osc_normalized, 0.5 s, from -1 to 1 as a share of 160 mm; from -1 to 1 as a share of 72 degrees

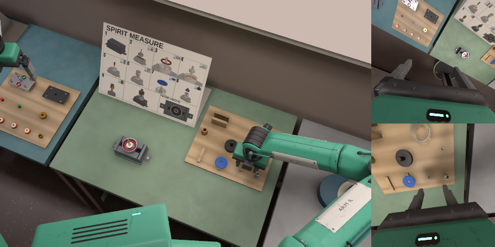R 494 -286 100, 0 1 -100, -33 -94 -1, 50. L 604 419 434, 1 -1 -100, 0 -100 1, 110. Base. Camera 30 -101 1326, 45 2 -89, 6 -100 0

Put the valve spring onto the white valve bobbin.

[-0.040, -0.249, -0.149, 0.000, 0.000, 0.000, 0.08, -0.001, -0.003, 0.001, 0.000, 0.000, 0.000, -1.00, 0.000, 0.000, 0.000]
